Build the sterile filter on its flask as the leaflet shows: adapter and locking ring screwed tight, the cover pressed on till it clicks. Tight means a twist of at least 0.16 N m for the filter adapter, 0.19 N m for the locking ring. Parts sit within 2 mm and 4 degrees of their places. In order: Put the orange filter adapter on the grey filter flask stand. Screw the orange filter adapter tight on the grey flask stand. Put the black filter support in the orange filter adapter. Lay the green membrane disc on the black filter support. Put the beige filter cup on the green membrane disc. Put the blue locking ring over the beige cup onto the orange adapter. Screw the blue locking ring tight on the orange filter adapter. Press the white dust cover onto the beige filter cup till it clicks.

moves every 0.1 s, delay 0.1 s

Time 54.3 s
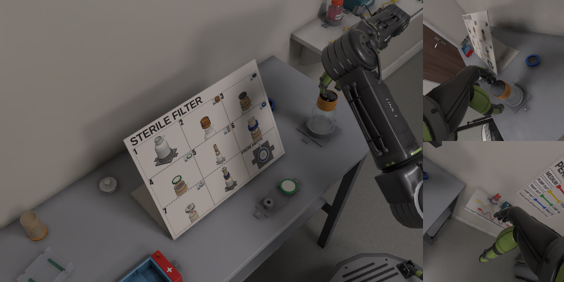C550 R669670512500600500439500579096t515488623i521606624m504606625r487607622l472604602e744662469 L591706470499600499590502543062t515492624i524415625m506414626r490460566l479461559e575639420

L498501498
L499501498
L499502498
L498502499
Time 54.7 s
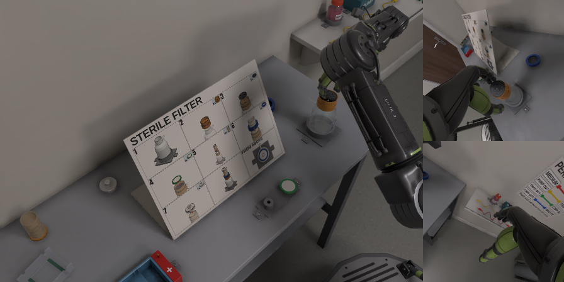C550 R669670512500600500439500579096t515488623i521606624m504606625r487607622l472604602e744662469 L591707470499600499590502543062t515492624i524415625m506414626r490460566l479461559e575640420

L498502499
L499501498
L499501498
L499501498
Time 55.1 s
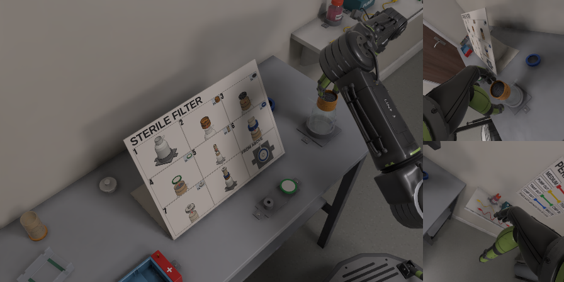C550 R669670512500600500439500579096t515488623i521606624m504606625r487607622l472604602e744662469 L591708470499600499590502543062t515492624i524414625m506414626r490460566l479461559e574640420

L498501498
hold
L499500499
hold
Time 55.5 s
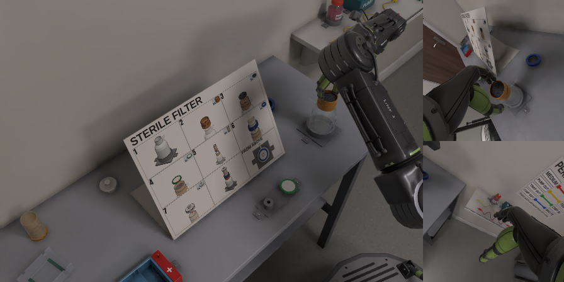C550 R669670512500600500439500579096t515488623i521606624m504606625r487607622l472604602e744662469 L590709469499600499590502543062t515492624i524414625m506414626r490460566l479461559e574641420

hold
hold
L498492495
L495485491500501500500
L490485482500502500500
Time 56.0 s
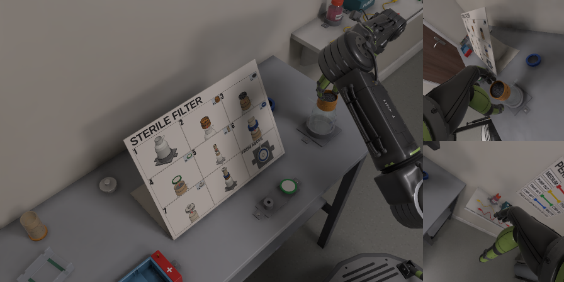C550 R669670512500600500439500579096t515488623i521606624m504606625r487607622l472604602e744662469 L590708469499600499590502543062t515492624i524415625m506414626r490460566l479461559e574640419

L484490472500503500500e485481477
L479497464500504500500e482478471
L476502458500504500500e475485468
L475508457500504500500e471495468
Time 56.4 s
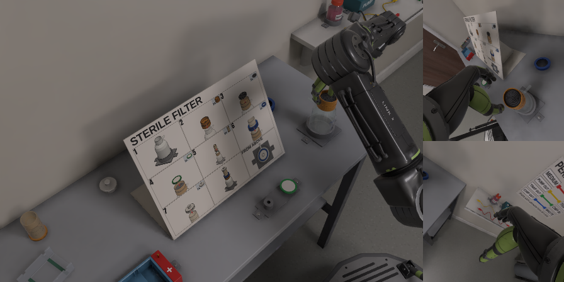C550 R669670512500600500439500579096t515488623i521606624m504606625r487607622l472604602e744662469 L584704458498600500592502539062t515492624i524415625m506414626r490460566l479461559e567632409

L475512457499504500500e471501469
L475514458499504500500e472504469
L476516459500504501500
L477519460500504501500
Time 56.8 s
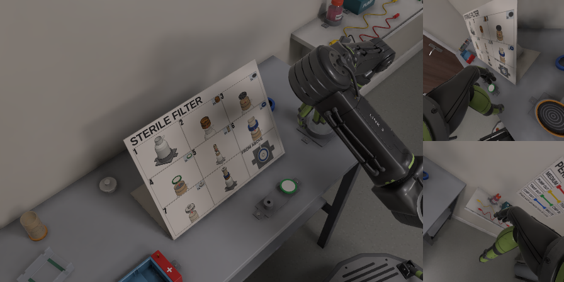C550 R669670512500600500439500579096t515488623i521606624m504606625r487607622l472604602e744662469 L573709439499600500594502533062t515492624i524415625m506414626r490460566l479461559e553632394

L477521460499504500500e471519468
L479523463499504500500
L480526466500504501500
L484525472500503501500
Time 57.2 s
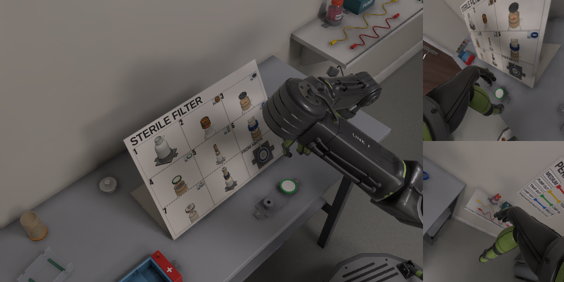C550 R669670512500600500439500579096t515488623i521606624m504606625r487607622l472604602e744662469 L563718422498600499596502527062t515492624i524415625m506414626r490460566l479461559e541639380

L489524479500503500500e483529482
L494520488e486530490
L497516493500501500500e492519497
L499508497e498507501
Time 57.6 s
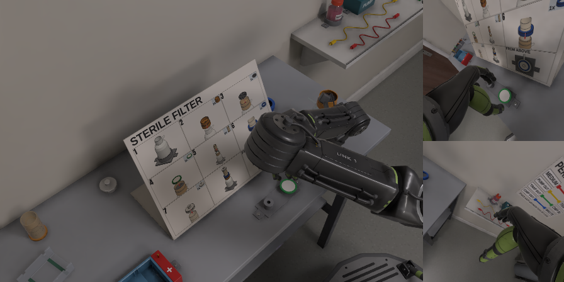C550 R669670511500600500439500579096t515488623i521606624m504606625r487607622l472604602e744662469 L557729413498600500597502522062t515492624i524415625m506414626r490460566l479461559e534650372

Le500502501
hold
hold
L500507499t500498500m500501500e498509502
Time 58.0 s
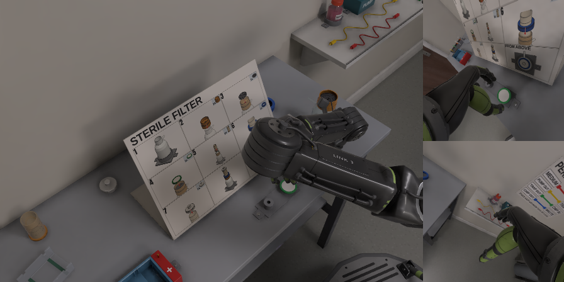C550 R669670512500600500439500579096t515488623i521606624m504606625r487607622l472604602e744662469 L557732412498600500598502522062t515492624i524415625m506414626r490460566l479461559e533652372

L500515499t500499500e496517504
L500519499t501494500i500503500m500503499r500500499l500500499e497517507
L500520499t501500500i499500500m500501500l500500501e498517507
L501517499t500496500i500502500m500503500l501500500e498515506
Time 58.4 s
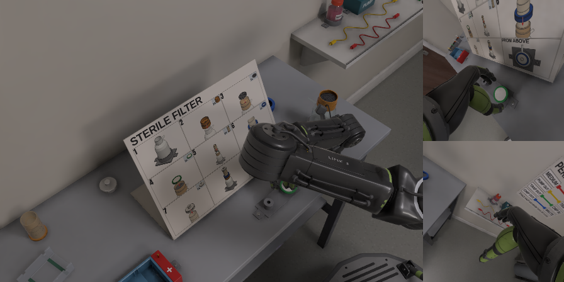C550 R669670512500600500439500579096t515488623i521606624m504606625r487607622l472604602e744662469 L557739412498600499598502522057t515488624i524416625m506417625r490460566l479461559e532658374

L501511499t500501500m500501500l500500501e498512503
L500505499r500500501e499509500
L500502499m500499500e500504500
hold
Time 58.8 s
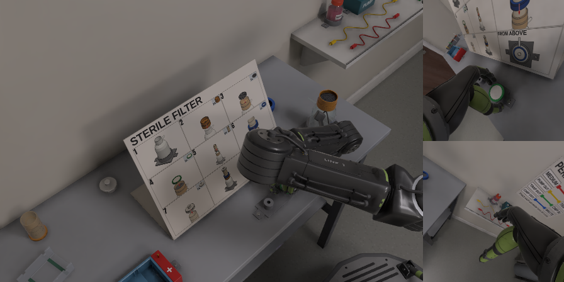C550 R669671512500600500439500579096t515488623i521606624m504606625r487607622l472604602e744662469 L557743412498600500598502522056t515488624i524417625m506418625r490460566l478461560e531663375

hold
Lt500495500i500505500m500505500
hold
Lt500495500i500505500m500505500
Lt500496500i500505500m500505500
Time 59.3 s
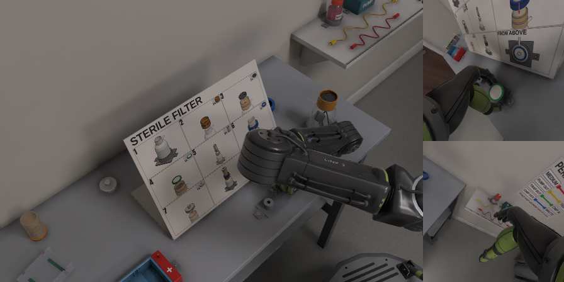C550 R669670512500600500439500579096t515488623i521606624m504606625r487607622l472604602e744662469 L557743412498600500598502522049t515485624i524421625m506421625r490460566l478461560e531663375

Lt500496500i500505500m500505500
Lt500496500i500505500m500505500
Lt500501500i499500500m500505500
Lt500496499i500502499m500501499r500500499l501500499
